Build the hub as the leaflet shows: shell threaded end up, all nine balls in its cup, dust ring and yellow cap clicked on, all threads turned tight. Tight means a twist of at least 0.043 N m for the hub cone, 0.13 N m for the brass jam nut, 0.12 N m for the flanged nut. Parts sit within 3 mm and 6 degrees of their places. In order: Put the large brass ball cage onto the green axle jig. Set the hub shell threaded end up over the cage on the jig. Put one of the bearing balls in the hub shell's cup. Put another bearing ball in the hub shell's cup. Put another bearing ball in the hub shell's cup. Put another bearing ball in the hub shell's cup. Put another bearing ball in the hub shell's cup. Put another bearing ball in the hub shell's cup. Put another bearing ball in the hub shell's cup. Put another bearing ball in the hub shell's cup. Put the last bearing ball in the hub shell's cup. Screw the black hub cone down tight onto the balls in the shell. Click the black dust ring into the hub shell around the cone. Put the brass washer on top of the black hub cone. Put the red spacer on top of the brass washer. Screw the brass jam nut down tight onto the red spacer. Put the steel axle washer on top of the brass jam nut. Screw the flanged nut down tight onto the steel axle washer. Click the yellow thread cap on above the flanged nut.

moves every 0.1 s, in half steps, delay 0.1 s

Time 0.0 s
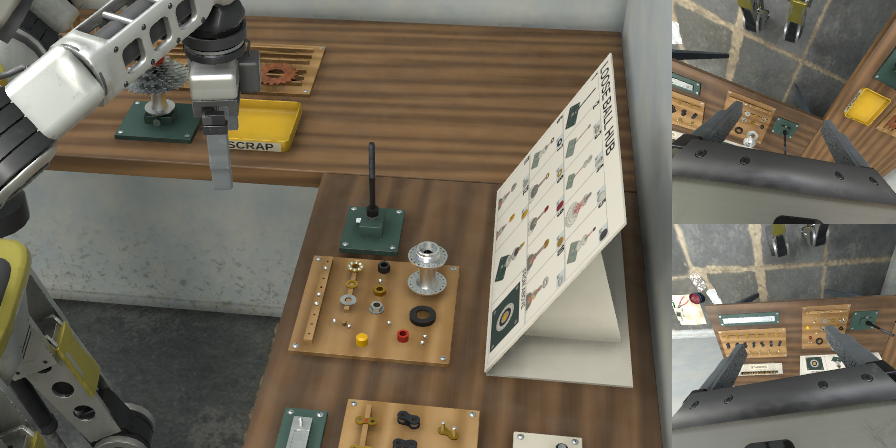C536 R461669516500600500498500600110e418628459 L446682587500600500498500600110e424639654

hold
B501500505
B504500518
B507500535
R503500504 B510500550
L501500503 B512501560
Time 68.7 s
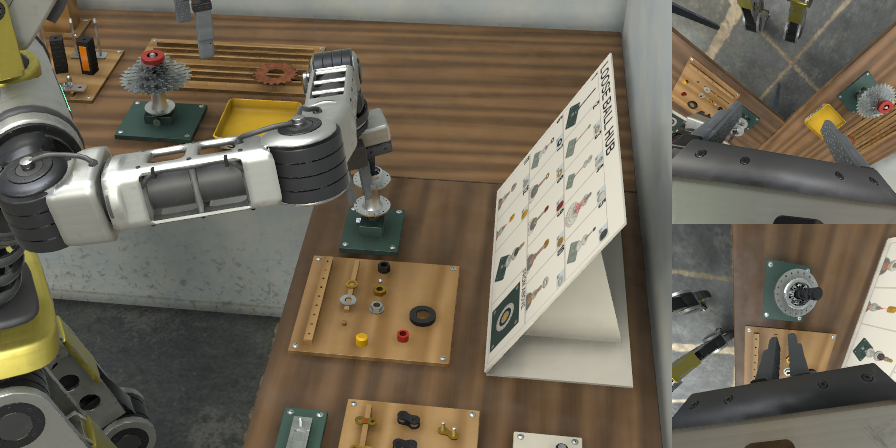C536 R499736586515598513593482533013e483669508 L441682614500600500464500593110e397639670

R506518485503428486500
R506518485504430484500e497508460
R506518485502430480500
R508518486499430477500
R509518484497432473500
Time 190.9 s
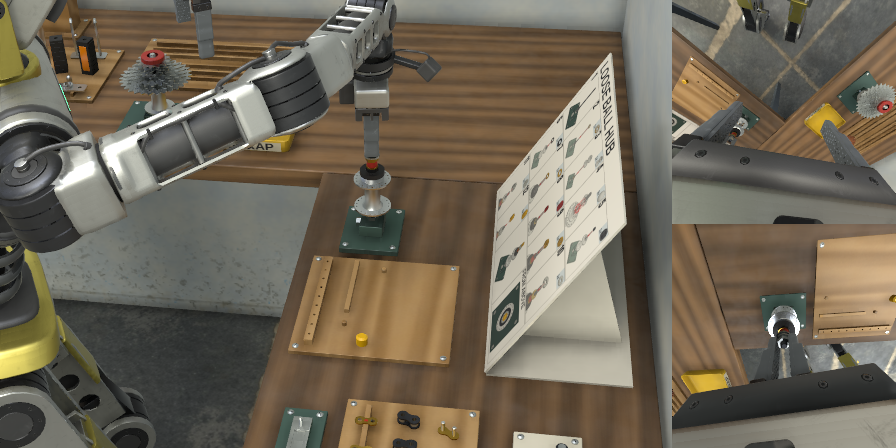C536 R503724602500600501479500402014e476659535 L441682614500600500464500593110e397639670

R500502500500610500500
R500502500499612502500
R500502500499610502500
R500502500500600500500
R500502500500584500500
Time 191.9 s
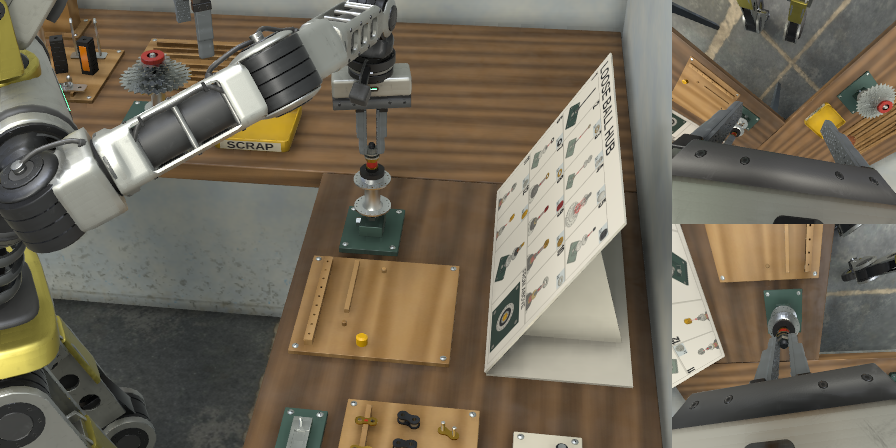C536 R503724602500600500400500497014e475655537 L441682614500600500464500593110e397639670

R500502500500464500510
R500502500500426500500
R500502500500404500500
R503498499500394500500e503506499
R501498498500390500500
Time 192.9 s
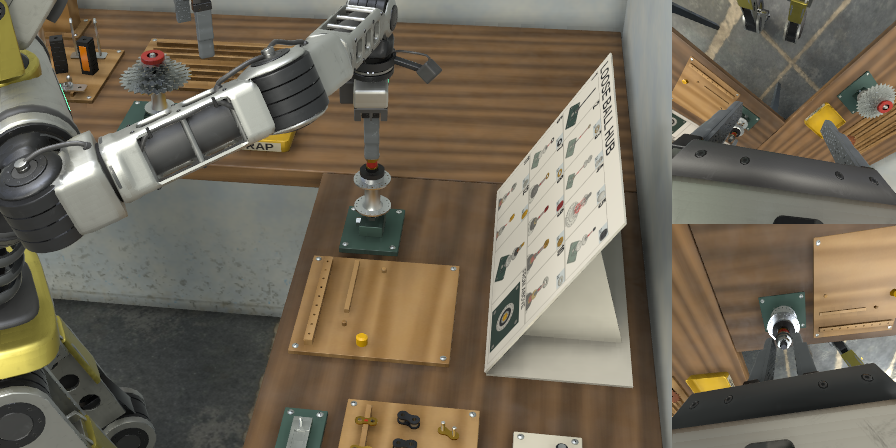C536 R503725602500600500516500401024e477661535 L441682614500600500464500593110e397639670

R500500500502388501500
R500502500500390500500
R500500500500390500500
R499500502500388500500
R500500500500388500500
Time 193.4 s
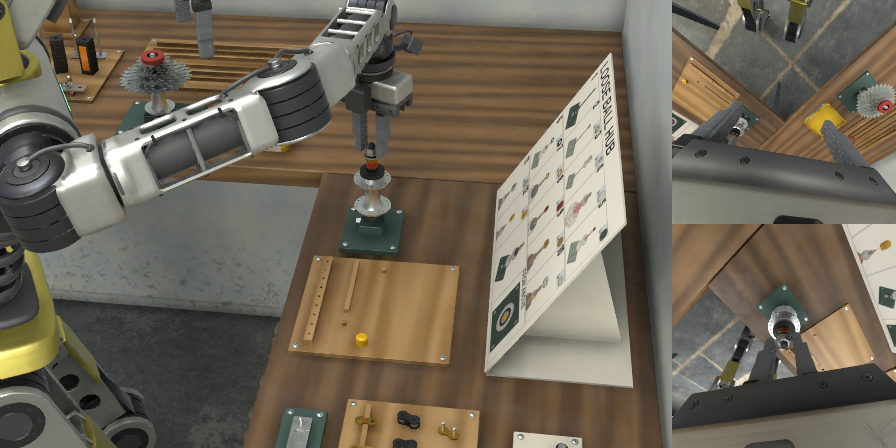C536 R503725602500600500593500464024e478664535 L441682614500600500464500593110e397639670

R500500500502388501500
R502500501502390501500e501502498
R500500500500390500500
R500500500500388500500
R500500500500388500500
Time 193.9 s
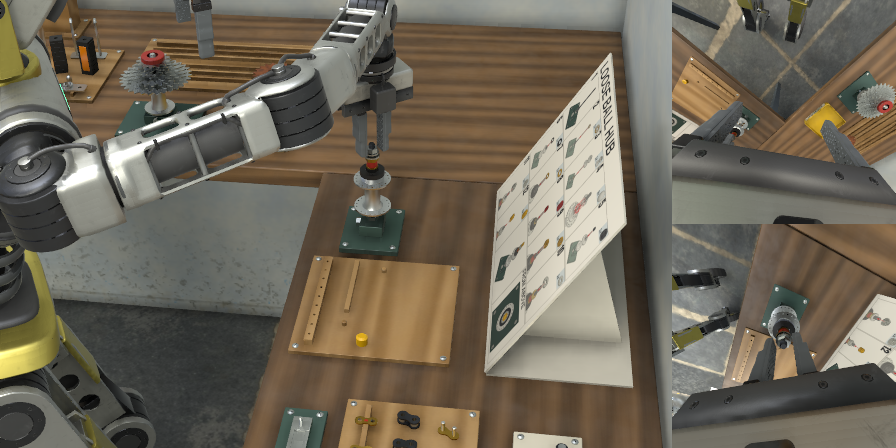C536 R503724602500600500578500563024e478665534 L441682614500600500464500593110e397639670

R500500500500390500500
R500500500500390500500
R500502500500388500500
R500502500500390500500
R500500500500400500500
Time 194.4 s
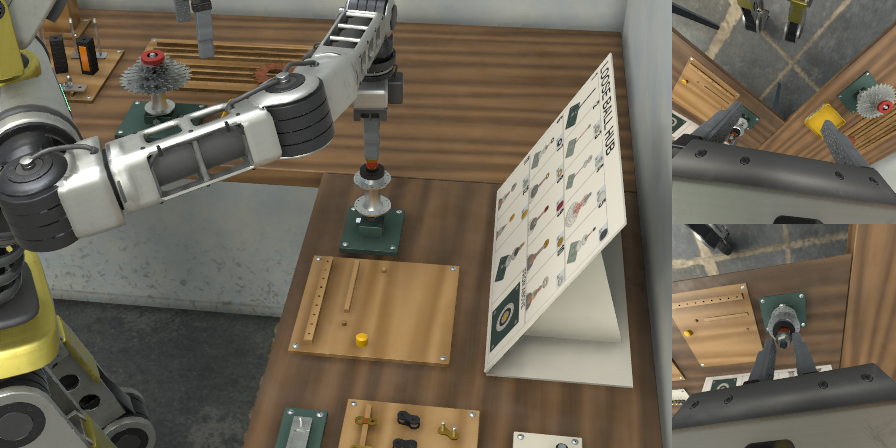C536 R503725602500600500486500599024e479668534 L441682614500600500464500593110e397639670

R500500500500420500485
R500500500500484500500
R500500500500552500500
R500502500500592500500
R500502500500608500500e497488501
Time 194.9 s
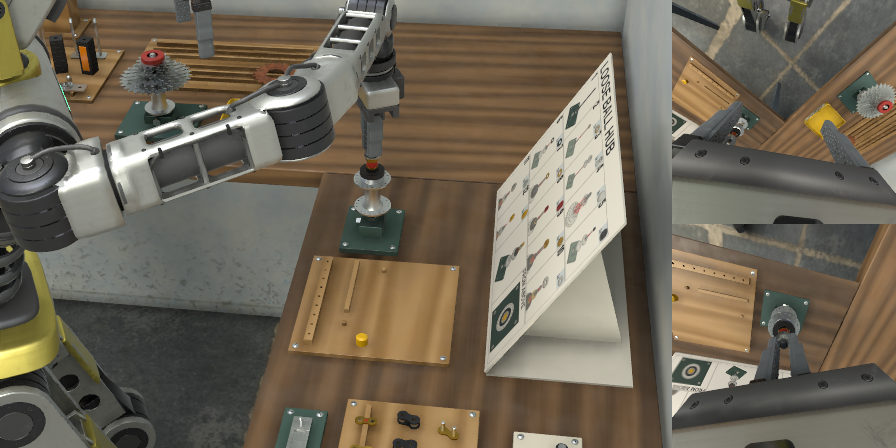C536 R503725602500600500490500600014e479668534 L441682614500600500464500593110e397639670

R500502500500612500500
R500502500500610500500
R500502500500610500500
R500502500500612500500
R500502500500612500500
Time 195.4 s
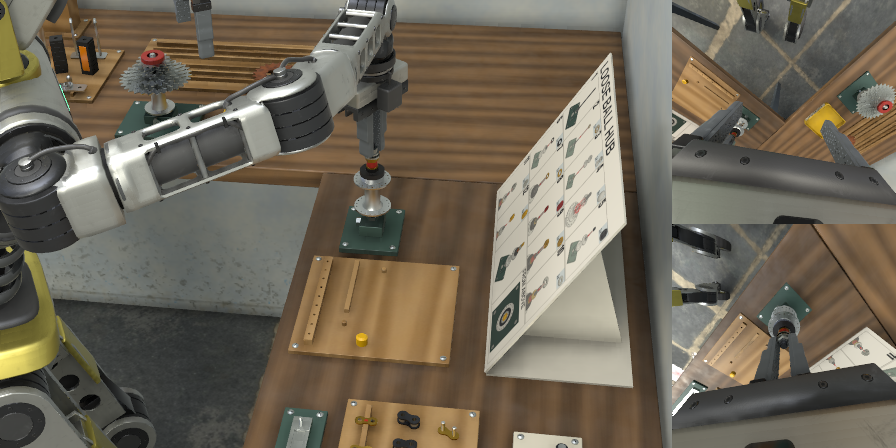C536 R503725602500600500575500567014e478666534 L441682614500600500464500593110e397639670

R500502500500610500500
R500502500500610500500
R500502500500612500500
R500502500500612500500e496486503
R502502501500612500500
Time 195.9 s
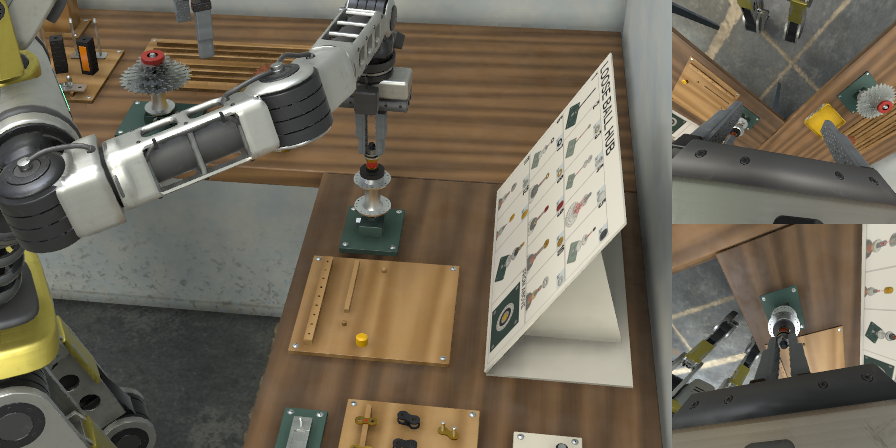C536 R503725602500600500595500469014e478664534 L441682614500600500464500593110e397639670

R502502501500612500500
R502502501500612500500
R502502501500610500500
R502502501500610500500
R502502501500612500500
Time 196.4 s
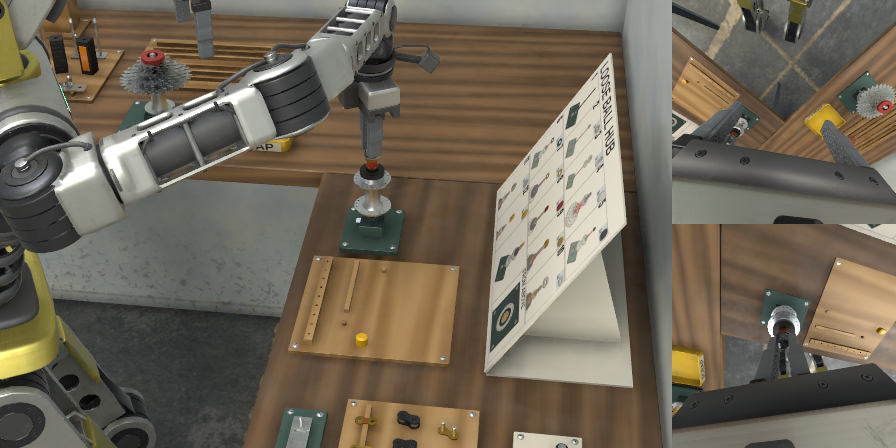C536 R503725602500600500511500401014e477661535 L441682614500600500464500593110e397639670

R502502501500612500500
R502502501500612500500
R500502500500612500500e493482508
R500502500500610500500
R501502498500608500500
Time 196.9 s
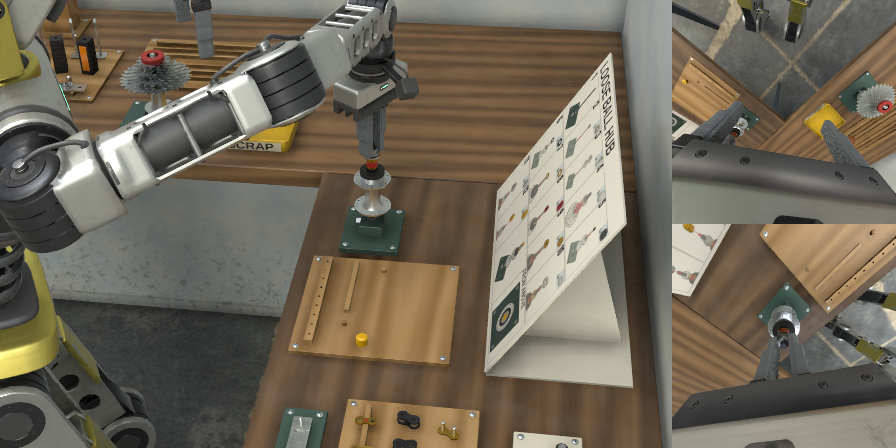C536 R503725602500600500420500440014e475657536 L441682614500600500464500593110e397639670

R501502498499602502500
R501502498499588502500
R500502500498552499500
R500502500498518499500
hold
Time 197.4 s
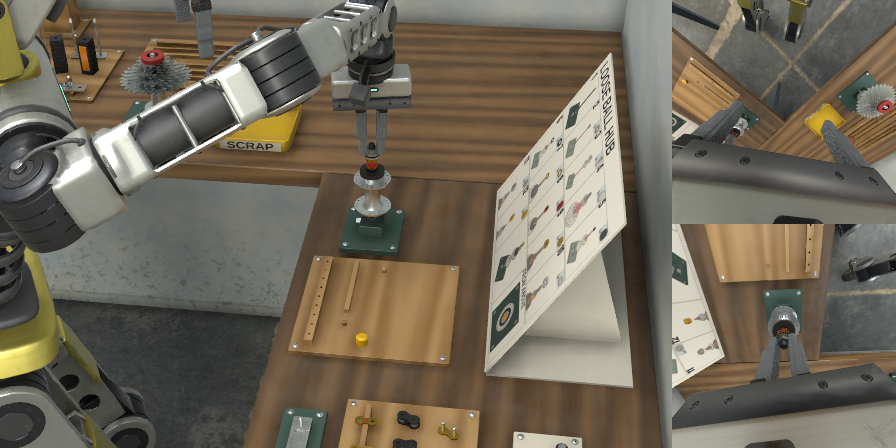C536 R503725602500600500400500498014e474655537 L441682614500600500464500593110e397639670

hold
R501502498500464500510
R501502498500426500500
R500502500500404500500
R500498500500394500500
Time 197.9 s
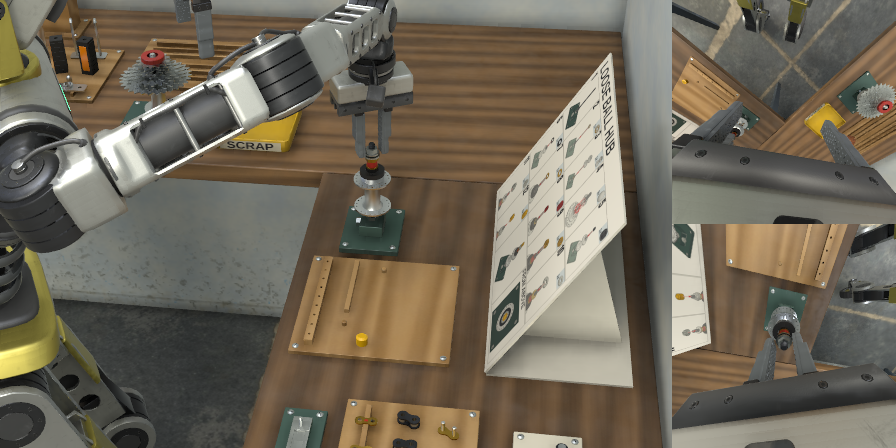C536 R503725602500600500411500455024e475657536 L441682614500600500464500593110e397639670

R500498500500390500500
R500498500500388500500
R500498500500388500500
R500500500500388500500
R500502500500390500500
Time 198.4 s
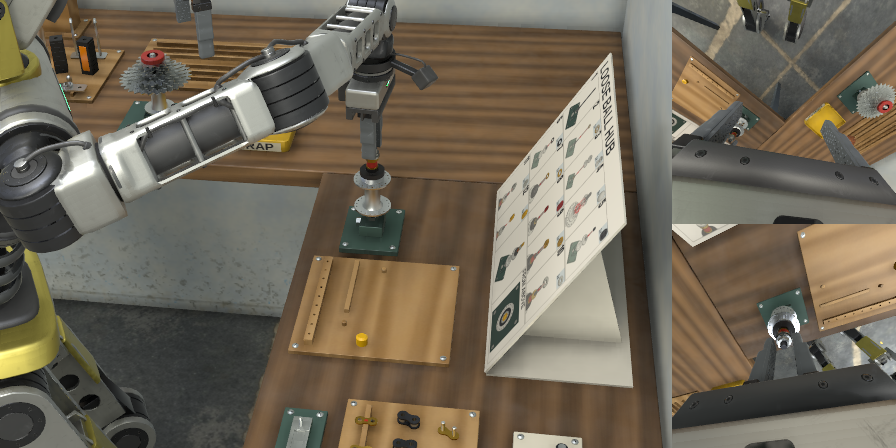C536 R503725602500600500484500401024e477660535 L441682614500600500464500593110e397639670

R502500501500390500500
R502500501500388500500
R500500500500388500500
R500500500500390500500e501504498
R500500500500390500500
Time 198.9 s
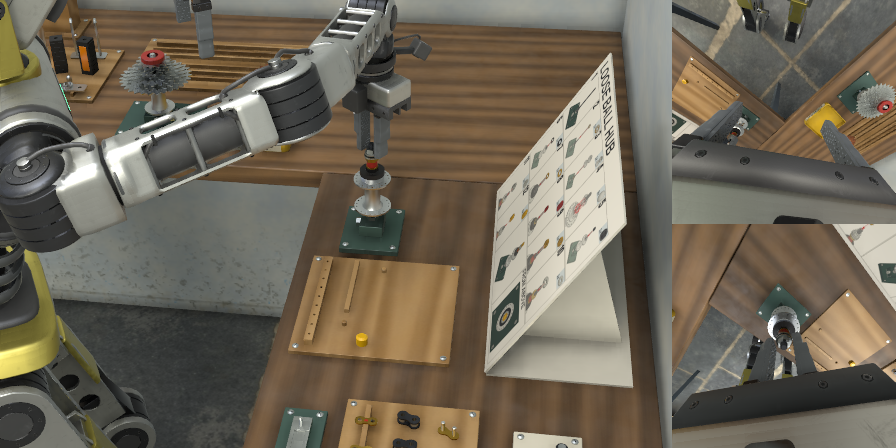C536 R503725602500600500577500436024e478663535 L441682614500600500464500593110e397639670

R500500500500388500500
R500500500500388500500
R500500500500388500500
R500500500500390500500
R500500500500390500500
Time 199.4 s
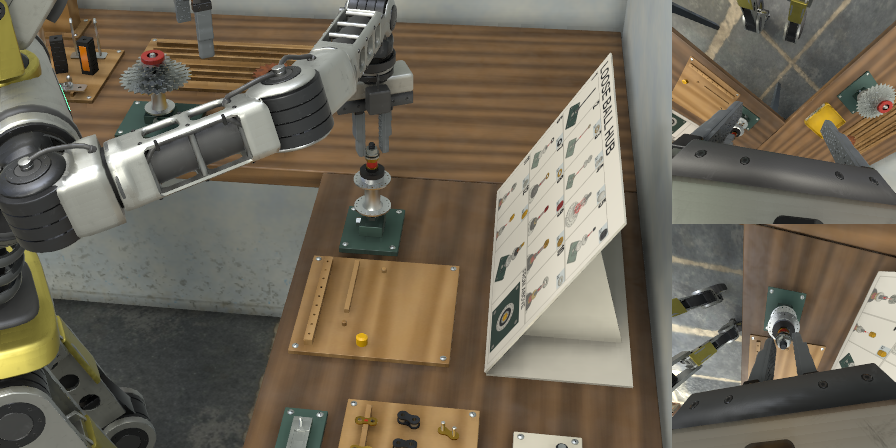C536 R503725602500600500590500544024e478666534 L441682614500600500464500593110e397639670

R500500500500388500500
R500500500499388502500
R500500500499390502500
R499502502500390500500
R500502500500390500500e499500497
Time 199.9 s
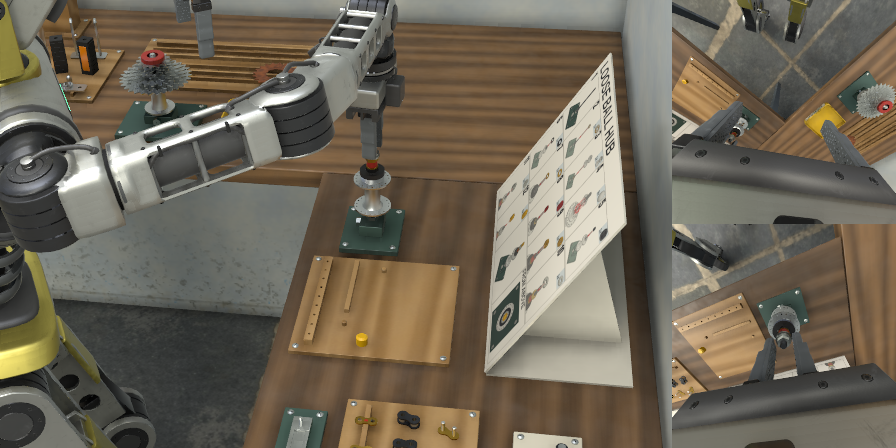C536 R503725602500600500518500598024e479668534 L441682614500600500464500593110e397639670

R500500500500398500500
R500498500500420500485
R498500499500484500500
R500502500500552500500
R500502500500592500500
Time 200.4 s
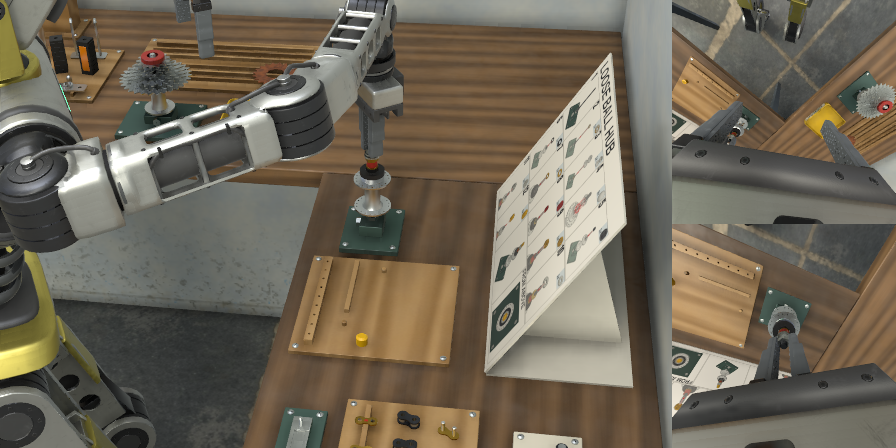C536 R503725602500600500472500596014e479668534 L441682614500600500464500593110e397639670

R500502500500606500500
R500502500500610500500
R500502500500612500500
R500502500500612500500
R500502500500612500500e497488501
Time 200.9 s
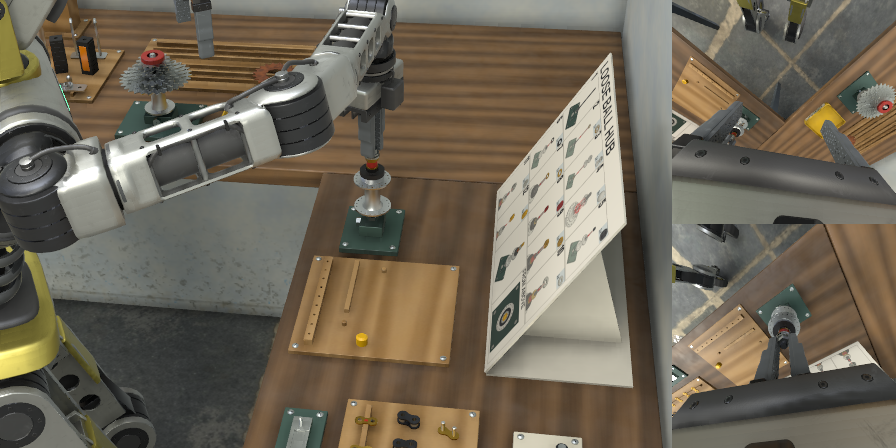C536 R503725602500600500560500580014e479667534 L441682614500600500464500593110e397639670

R500502500500610500500
R500502500500610500500
R500502500500612500500
R500502500500612500500
R500502500500612500500
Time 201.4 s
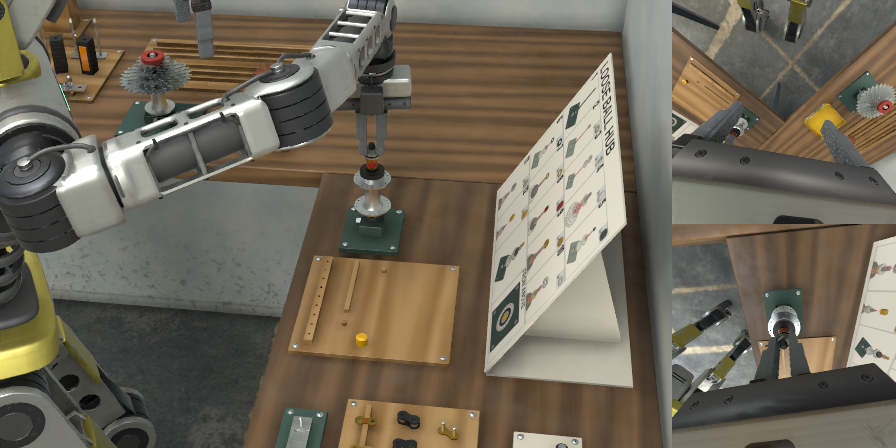C536 R503725602500600500599500489014e478665534 L441682614500600500464500593110e397639670

R502502501500612500500
R502502501500610500500
R502502501500610500500
R502502501500612500500e495484504
R502502501500612500500
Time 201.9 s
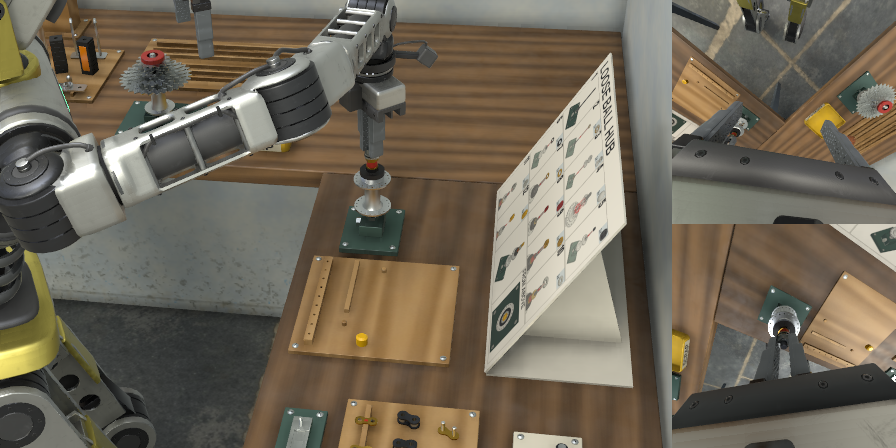C536 R503725602500600500531500405014e477662535 L441682614500600500464500593110e397639670

R502502501500612500500
R502502501500612500500
R500502500498610499500
R500502500500610500500
R500502500500612500500
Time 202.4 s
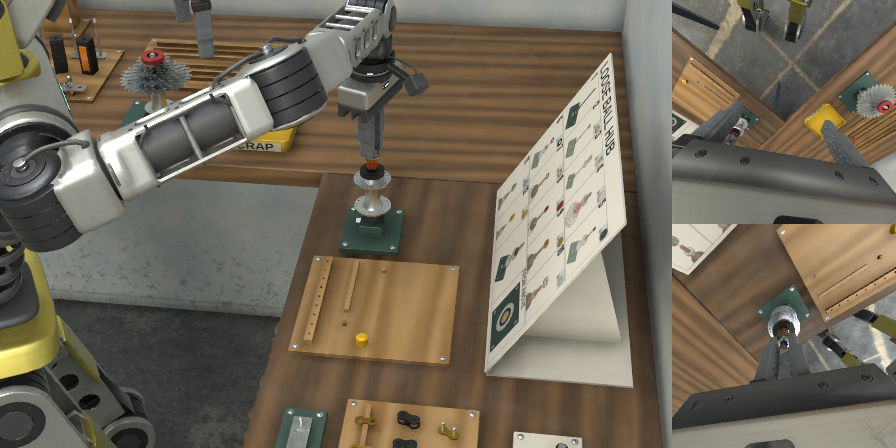C536 R503725602500600500434500425014e476658536 L441682614500600500464500593110e397639670

R500502500499610502500
R500502500499600502500
R500502500500586500500
R500502500500552500500
hold
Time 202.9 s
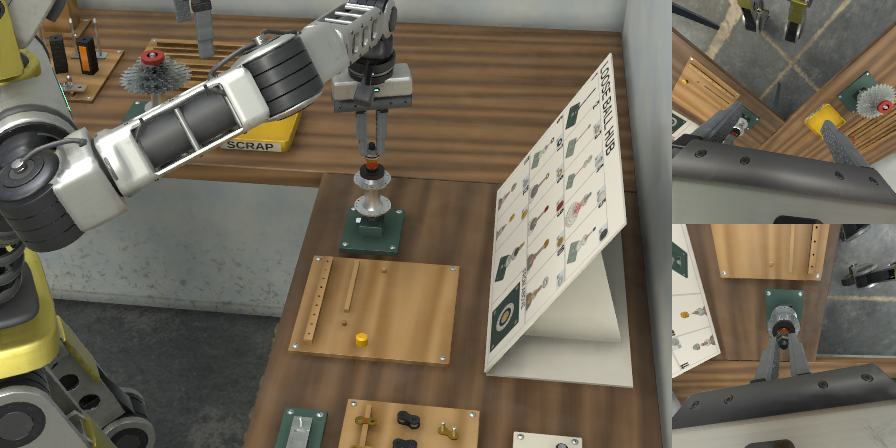C536 R503725602500600500400500495014e475656537 L441682614500600500464500593110e397639670

hold
hold
R500502500500464500510
R500502500500426500500
R501500498500402500500
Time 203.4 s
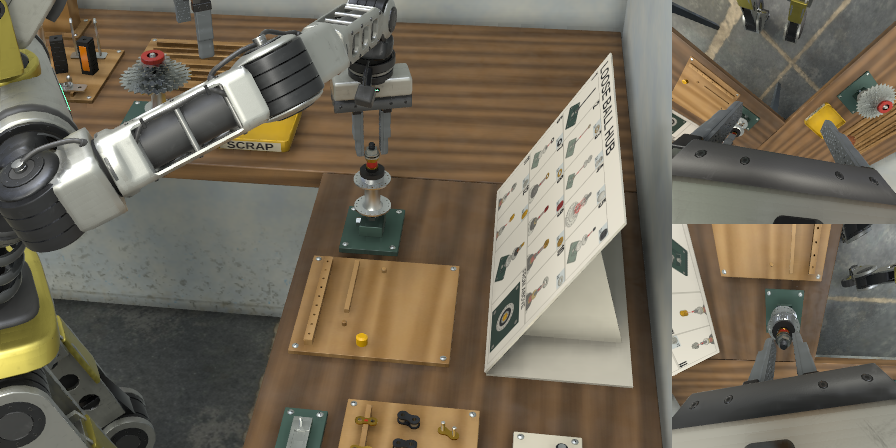C536 R503725602500600500404500472024e476657536 L441682614500600500464500593110e397639670

R501498498500394500500
R500500500500390500500e503508499
R500500500500388500500
R499498502500388500500
R500500500500390500500
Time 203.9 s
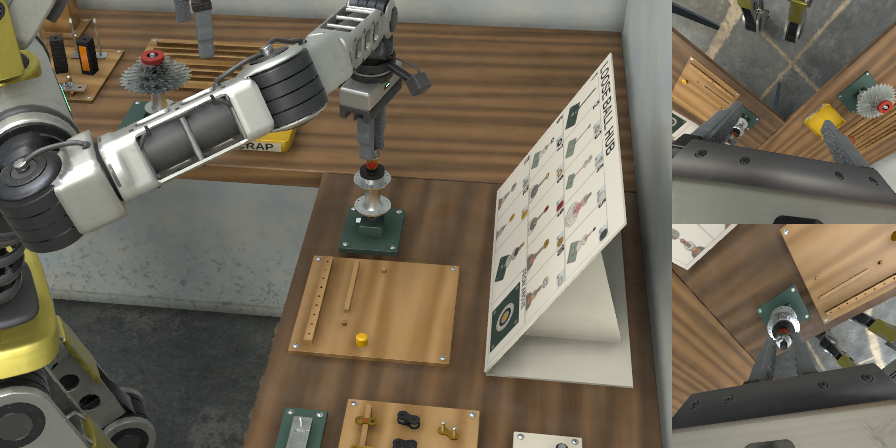C536 R503725602500600500474500403024e477660536 L441682614500600500464500593110e397639670

R500500500500390500500
R502500501500388500500
R502500501500388500500
R500500500500390500500
R500500500502390501500
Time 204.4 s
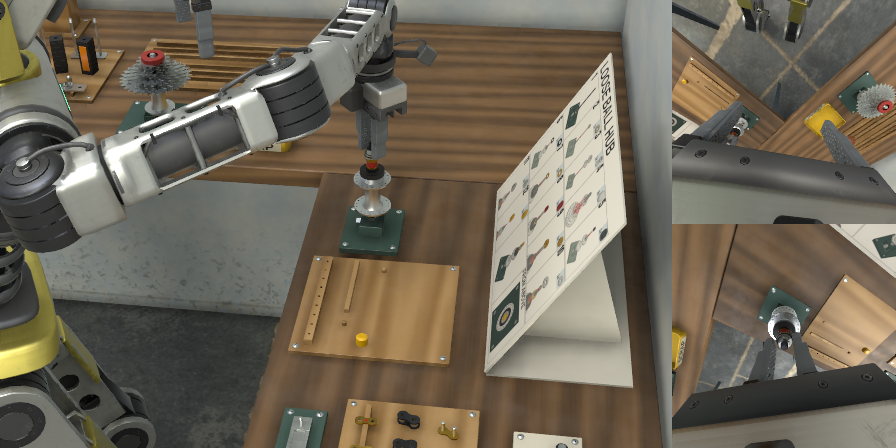C536 R503725602500600500570500429024e478663535 L441682614500600500464500593110e397639670

R500500500502388501500
R501500498500388500500
R500500500500388500500e500502500
R499500502500390500500
R499500502500390500500
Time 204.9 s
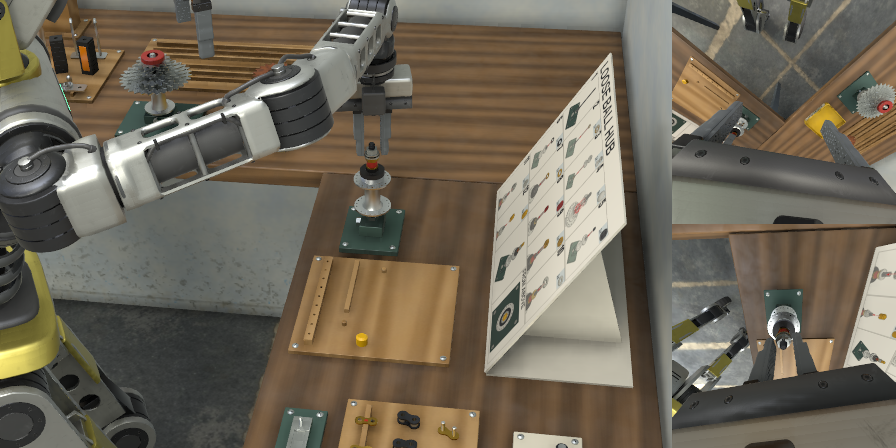C536 R503725602500600500599500514024e478665534 L441682614500600500464500593110e397639670

R498502499500388500500
R501502498500388500500
R500500500500390500500
R500500500500390500500
R500500500500388500500
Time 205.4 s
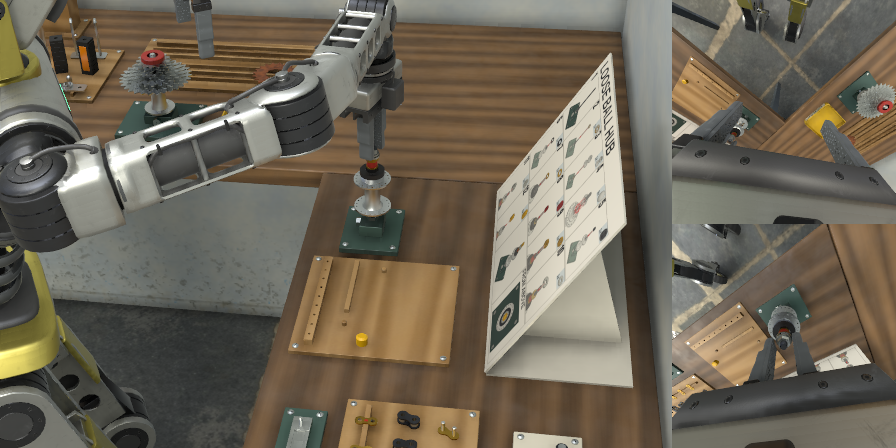C536 R503725602500600500538500593024e479667534 L441682614500600500464500593110e397639670

R500500500500390500500
R500500500500400500500
R500500500500420500485
R500500500500484500500
R500502500499552502500
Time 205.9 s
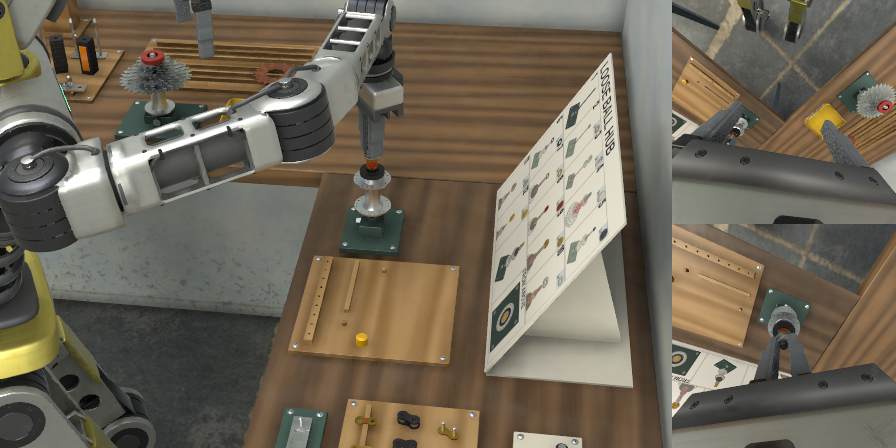C536 R503725602500600500459500591014e479669534 L441682614500600500464500593110e397639670

R500502500499592502500e496488503
R500502500500606500500
R500502500500610500500
R500502500500612500500
R500502500500612500500
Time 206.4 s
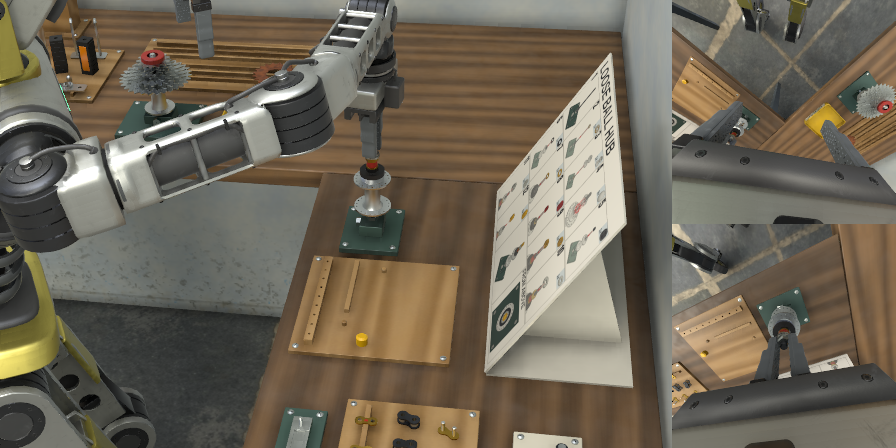C536 R503725602500600500551500586014e479667534 L441682614500600500464500593110e397639670

R500502500500610500500
R500502500500610500500
R500502500500612500500
R500502500500612500500
R500502500500610500500
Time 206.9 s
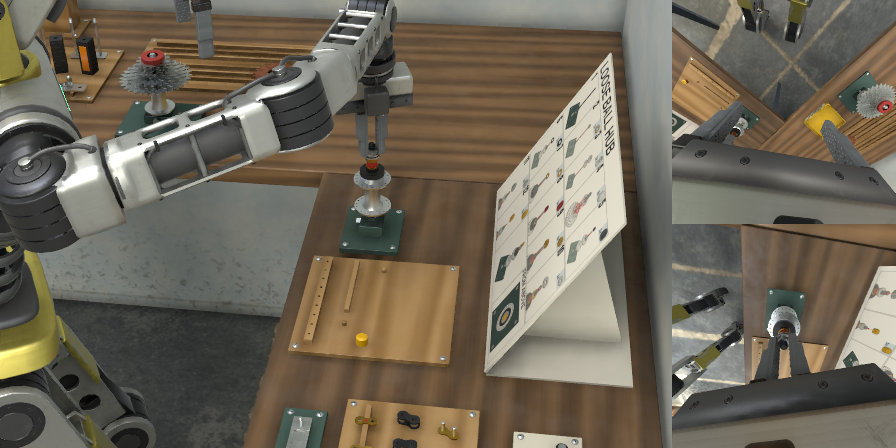C536 R503725602500600500600500499014e478665534 L441682614500600500464500593110e397639670

R500502500500610500500
R500502500499612502500
R500502500499612502500e494486506
R500502500500612500500
R500502500498612499500
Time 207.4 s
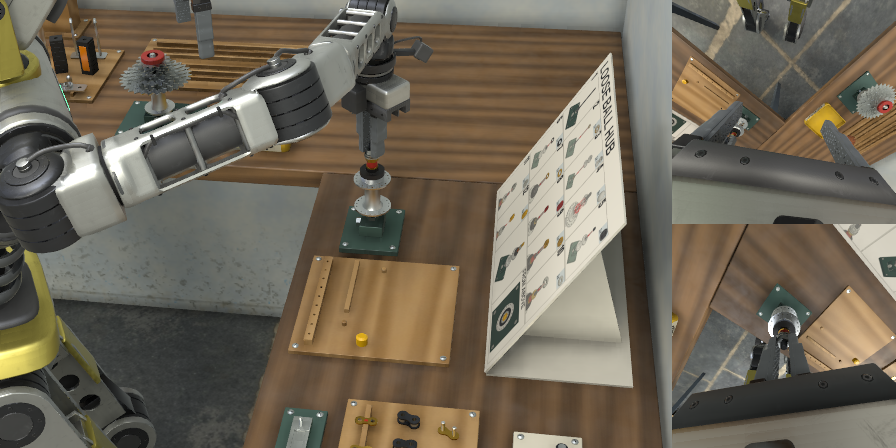C536 R503725602500600500550500413014e477662535 L441682614500600500464500593110e397639670

R500502500500610500500
R500502500500610500500
R500502500500612500500
R500502500499612502500
R500502500499612502500
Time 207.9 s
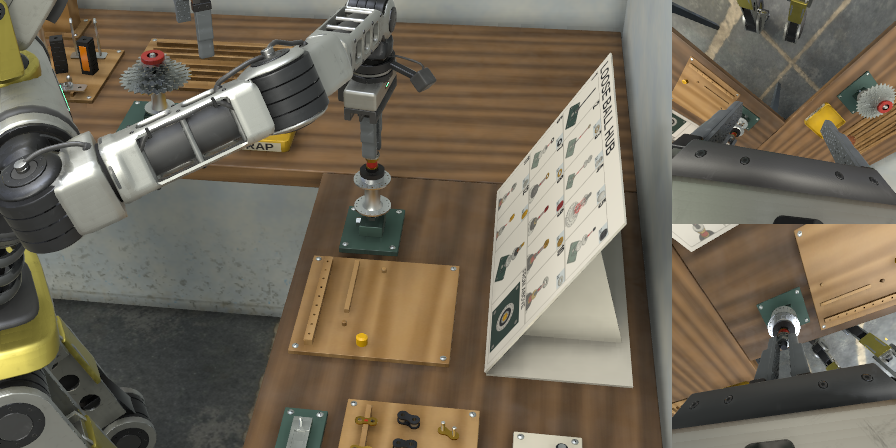C536 R503725602500600500459500409014e477660535 L441682614500600500464500593110e397639670

R500502500500612500500
R500502500498608499500
R500502500500600500500
R500502500500586500500
R500502500500552500500
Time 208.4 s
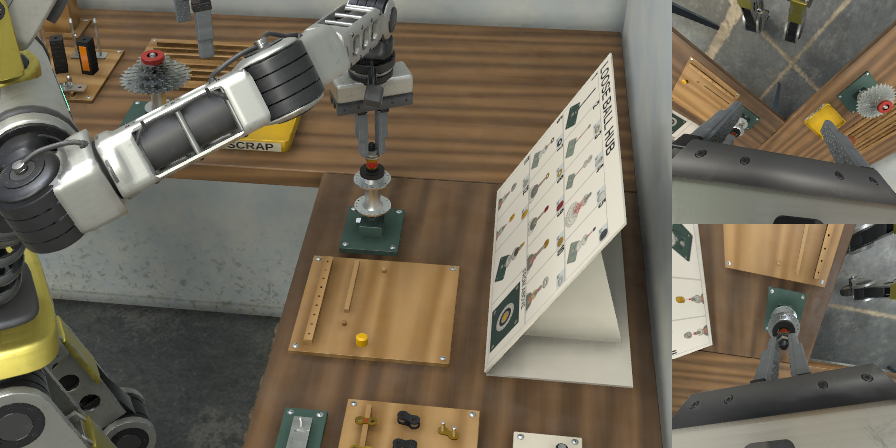C536 R503725602500600500400500490014e475657537 L441682614500600500464500593110e397639670

hold
hold
hold
R500502500500500500510
hold
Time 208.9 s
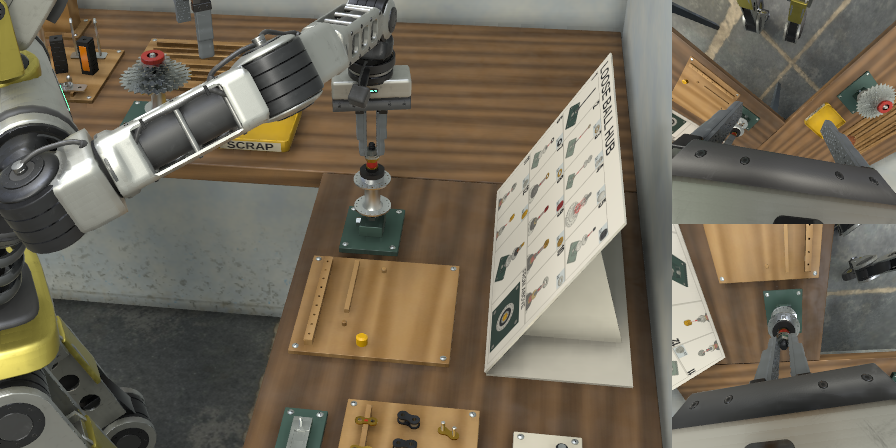C536 R503725602500600500400500499024e475657537 L441682614500600500464500593110e397639670

hold
hold
R500498500500480500500
R500498500500446500500
R500500500500416500500
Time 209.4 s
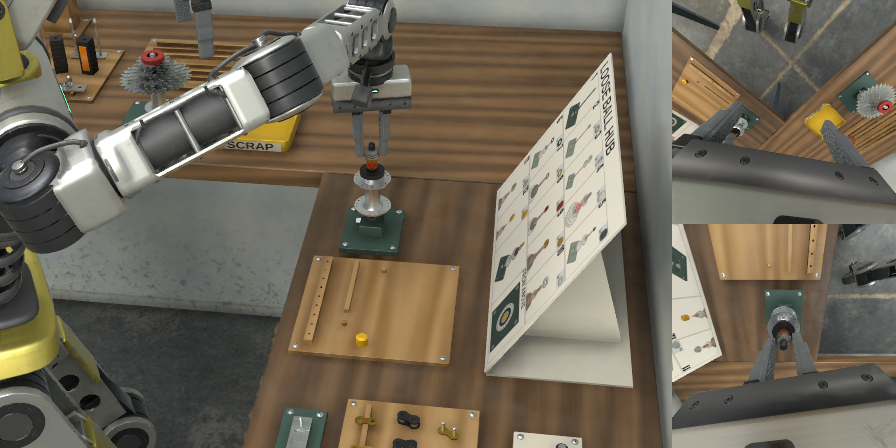C536 R503725602500600500402500480024e475657536 L441682614500600500464500593110e397639670

R500500500500398500500
R500500500500392500500e503504499
R503500499500390500500
R500500500500388500500
R500500500500388500500
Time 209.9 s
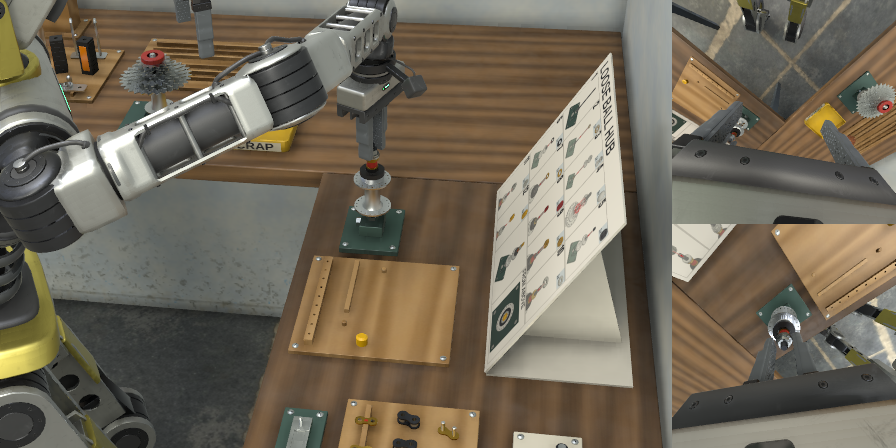C536 R503725602500600500464500407024e477660536 L441682614500600500464500593110e397639670

R500500500500388500500
R500500500500390500500
R500500500500390500500
R500500500500390500500
R500500500500388500500
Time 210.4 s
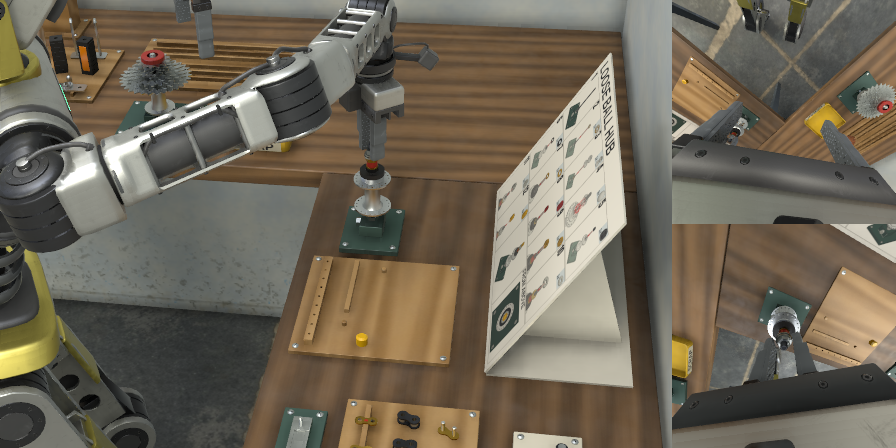C536 R503725602500600500562500422024e478663535 L441682614500600500464500593110e397639670

R500500500500388500500
R500500500500388500500
R500500500500390500500
R500500500500390500500
R499500502502388501500
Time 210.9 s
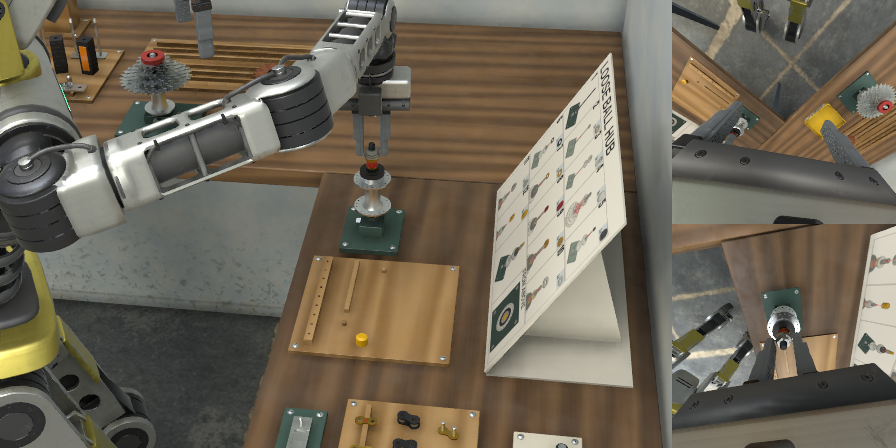C536 R503725602500600500600500504024e478665534 L441682614500600500464500593110e397639670

R500500500500388500500
R500500500500390500500
R500500500500390500500e501502503
R500500500500388500500
R500500500500388500500
